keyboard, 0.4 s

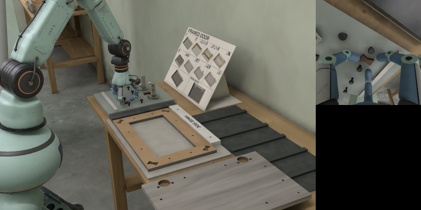R -185 690 1575, 0 100 0, -93 0 -37, 43, tips 0 -30 133, 25 14 133, -25 15 133. Base. Camera 699, -2 41 91, 100 5 0

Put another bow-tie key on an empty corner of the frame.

> f3
